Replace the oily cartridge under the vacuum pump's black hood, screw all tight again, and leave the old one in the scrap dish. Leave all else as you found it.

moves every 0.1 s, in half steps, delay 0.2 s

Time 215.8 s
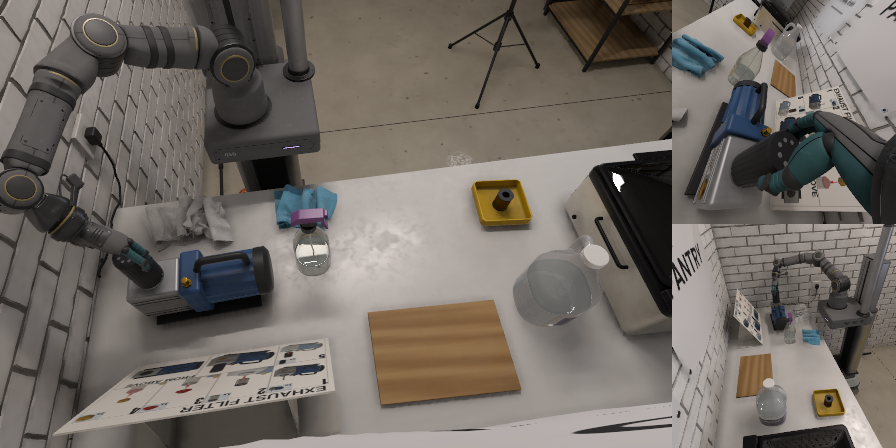C559 R401671333498600499594501465055t513505605i518572605m504572605e388616416

Rt501517499i499490499m500496499
R500498500t501525497i499486499m500494499
Rt501523497
Rt501523496i499485498m500491498
Rt501523497
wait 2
R501496498500544500500t502526496i500483498m500491499
R501496498500588500500t502528495i500482498m500490499e505438568
R500496500500620500500t501529494i499482497
R498496499500624500500
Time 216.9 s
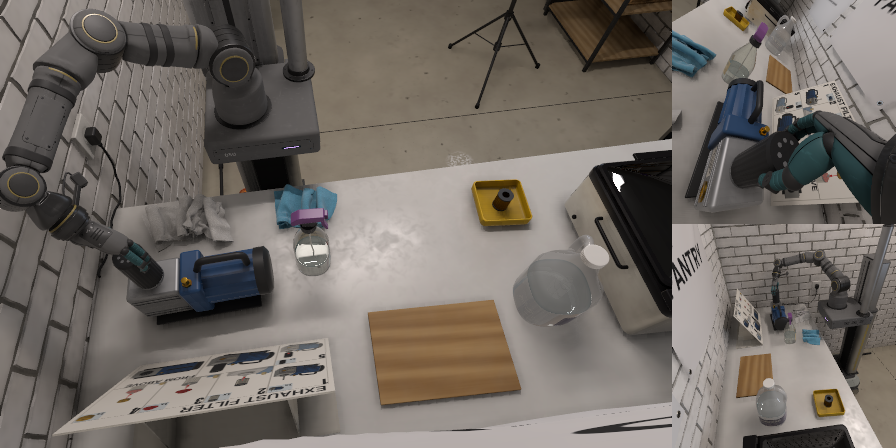C559 R400671333498600499588501452051t514507605i518570605m503570605e388615418

R499496497500618500500m501490498
R499496497500610500500t501529495
R499496497500600500500
R498496499500592500500
R498496499499586502500
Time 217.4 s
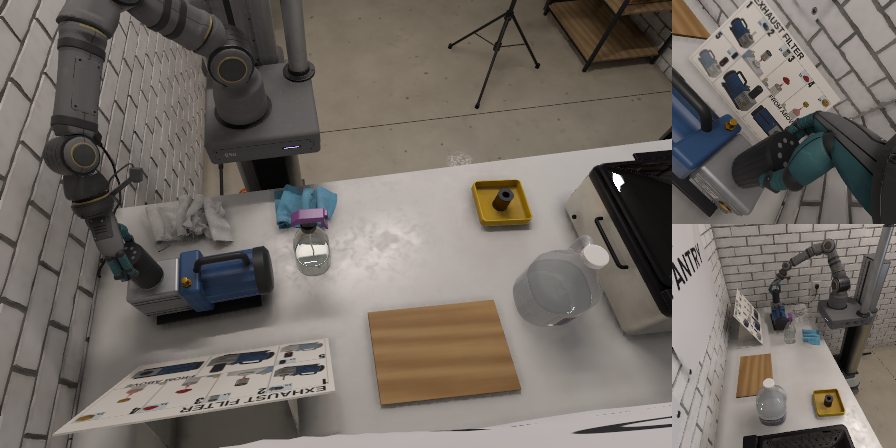C559 R399671332499600502515502401050t513507605i518570605m504570605e401594429

R498496499499584502500
R498496499499588502500
R498496499500594500500
R498498499501606503500
R498500499502612504500
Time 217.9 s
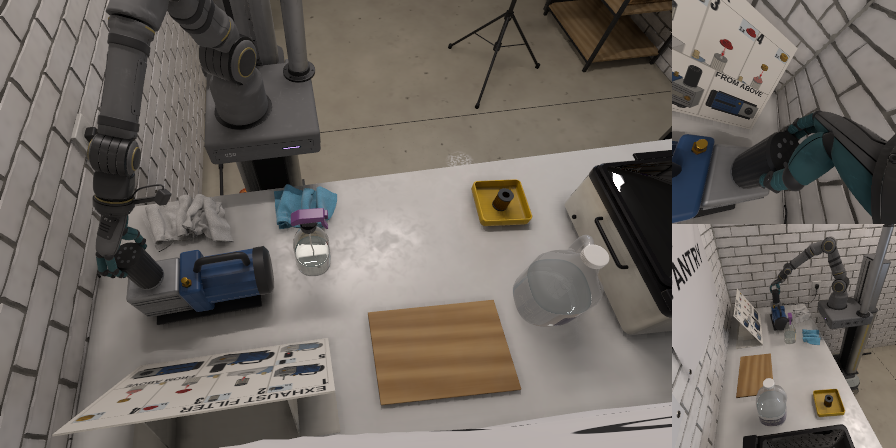C559 R398671333501600501448502414050t512507605i518570605m504571605e426586424

R499500502502604504500e528526447
R499500502501588503500
R499500502501574503500
R502498501502568501500
R502498501502568501500
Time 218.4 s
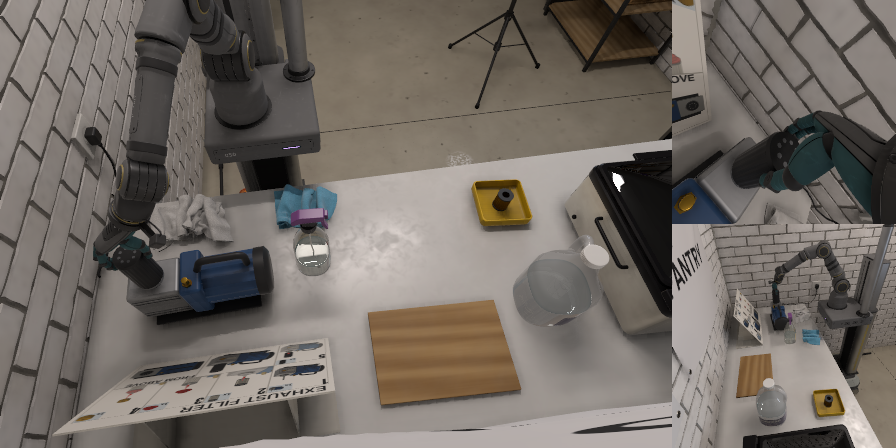C559 R397671334501600500403501475050t512507605i518570605m504571605e435590414

R501500503502568501500t504528495
R501500503502568501500
R501500503503564499500t507528495m499488498
R501498503503546499500
Rt511528495
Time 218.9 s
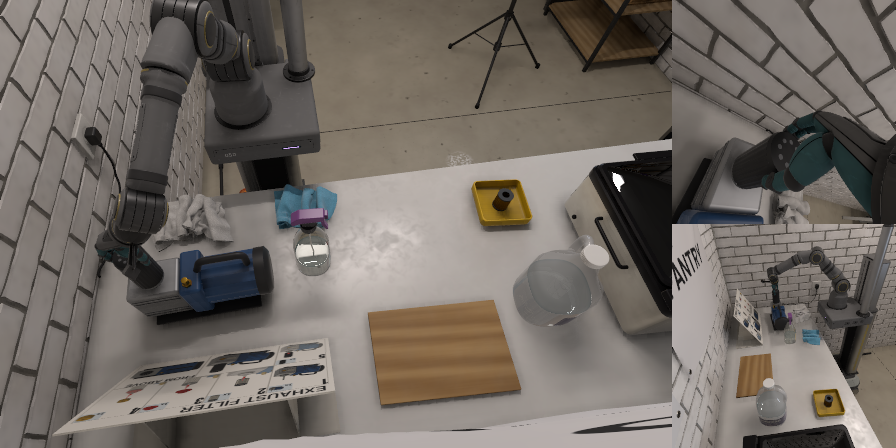C559 R398671335501600500404501528050t509508604i519570605m505572605e437598403

hold
Rt516528495i496482497
hold
Rt518528495i495481497
hold
Rt515523497i496484498m499490498
R501500505500502500500t506509500i498494500m500496500
R501500505500500500500t499500500i500501500m500501500
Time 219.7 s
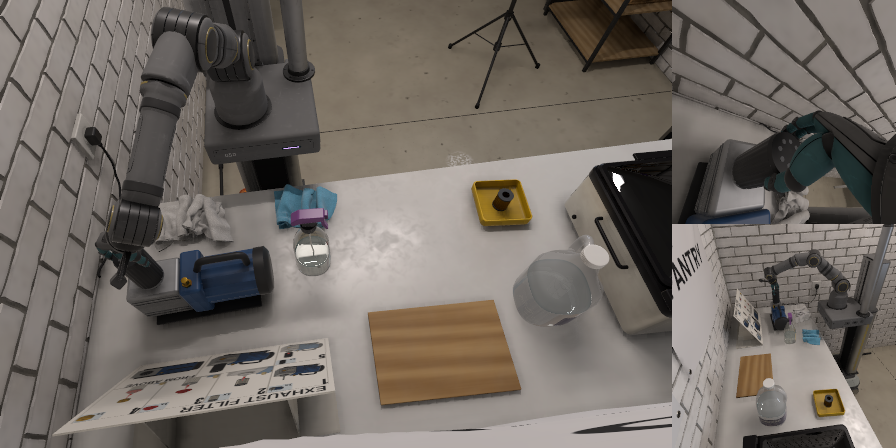C559 R398671335501600501408501540050t506508604i521570605m504572606e437602399

R501500505501496498500t499499500i500501500
R501500503501494498500t500498500i499502500m500502500
R501500503501492498500t500498500i500501500m500503500
R500498500500490500500t500495500i499504500m500505500
R500484500500478500500t503490500i498510500m500510500
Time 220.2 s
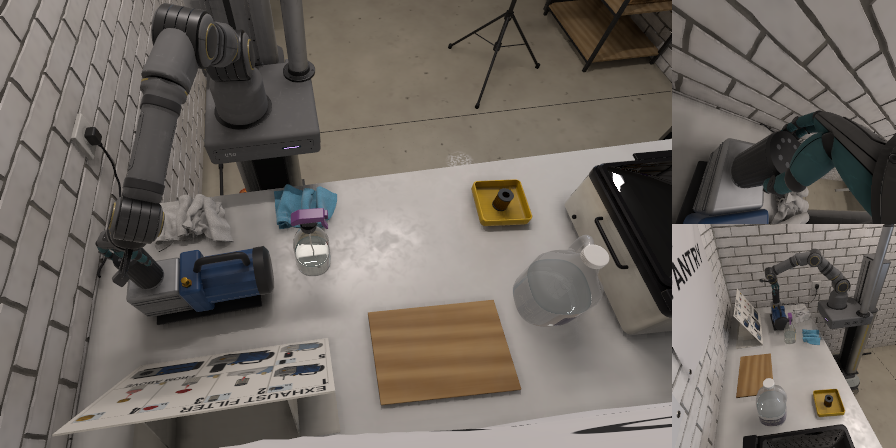C559 R398671335501600501407501537054t506506604i521572605m504573606e437601400

R499468497500462500500t505487500i497515499m500514500
R500452500500448500500t506487499
R500442500500438500500i498507499
R499432502500428500500t503497499
R499428502500422500500
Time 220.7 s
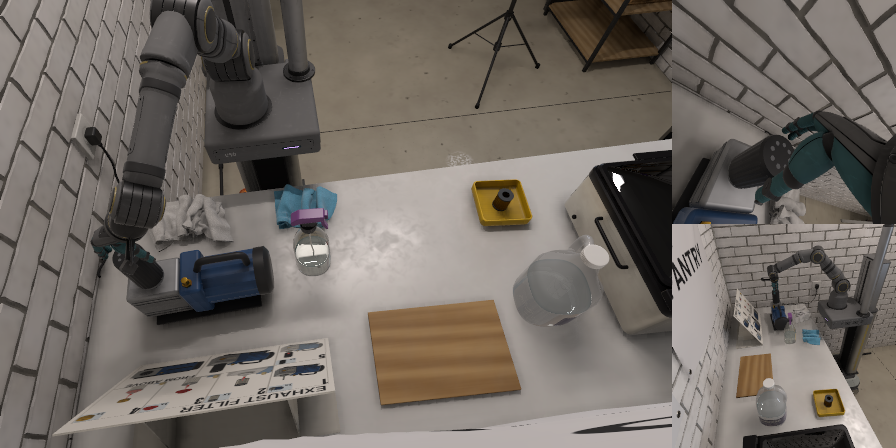C559 R398666335501600501401501516081t510493604i519587605m504588606e438595406

R499434502500428500500
R500446500500440500500
R500466500500462500500
hold
hold
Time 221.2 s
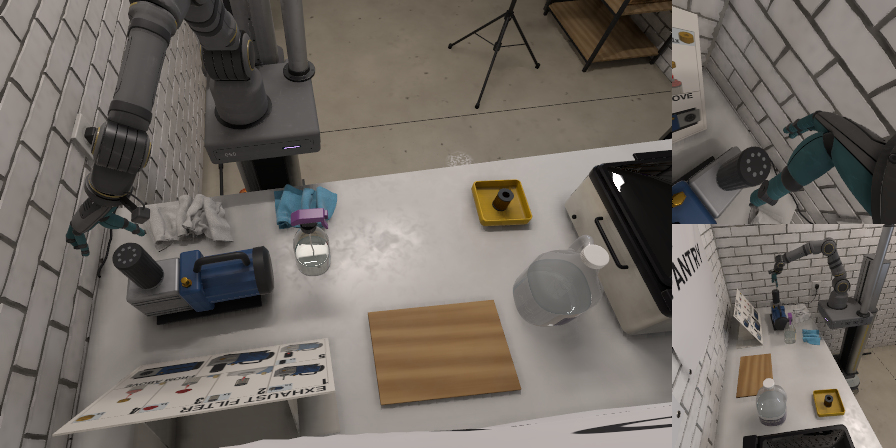C559 R397652334501600502407501462081t513490603i518588605m504589606e435586421

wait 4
R498500499
hold
hold
R498502499
hold
hold
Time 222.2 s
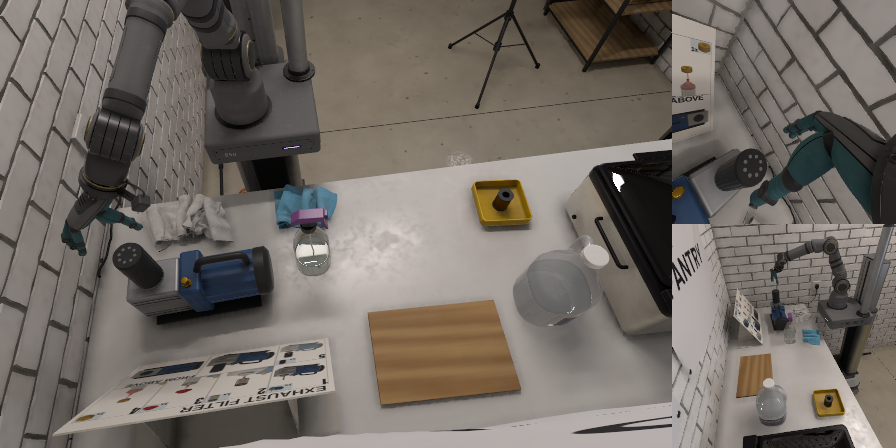C559 R397650334501600501411501455081t513490603i518588605m504589606e435585423

hold
hold
hold
hold
hold
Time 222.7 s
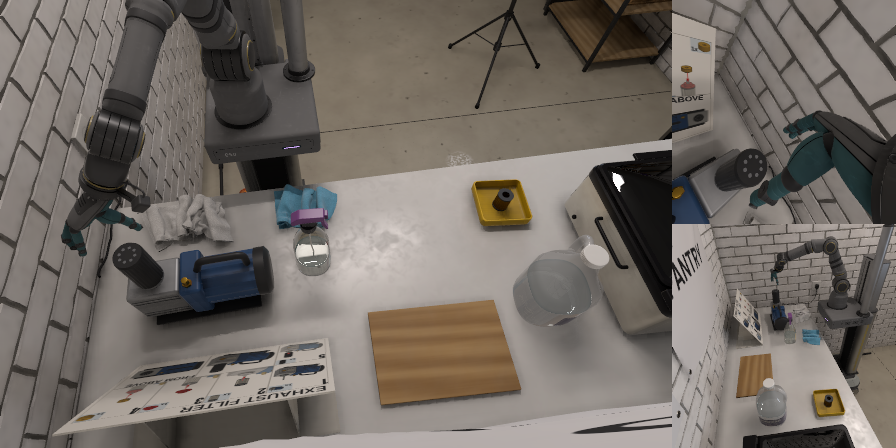C559 R397650334500600501411501455081t513490603i518588605m504589606e435585423

hold
hold
hold
